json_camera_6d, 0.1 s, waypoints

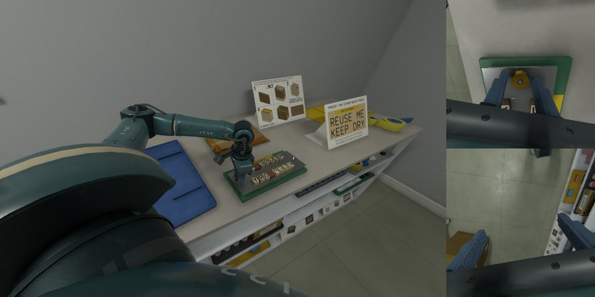R 429 244 43, 0 79 61, -72 -43 55, 110. L 60 117 582, 0 79 61, -23 -60 77, 38. Base. Head 44 38. Camera 1368, 0 -79 -61
{"right": {"position": [0.429, 0.244, 0.043], "rotation": [-0.696, 0.441, -0.566, -0.718, -0.428, 0.549], "gripper": 0.110}, "left": {"position": [0.060, 0.117, 0.582], "rotation": [-0.973, 0.138, -0.183, -0.229, -0.595, 0.770], "gripper": 0.038}, "base": [0.000, 0.000, 0.000], "head": [0.769, 0.662]}

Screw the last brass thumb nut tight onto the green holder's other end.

{"right": {"position": [0.429, 0.245, 0.043], "rotation": [-0.696, 0.441, -0.566, -0.718, -0.428, 0.549], "gripper": 0.110}, "left": {"position": [0.061, 0.101, 0.570], "rotation": [-0.970, 0.148, -0.194, -0.244, -0.594, 0.767], "gripper": 0.038}, "base": [0.000, 0.000, 0.001], "head": [0.766, 0.662]}
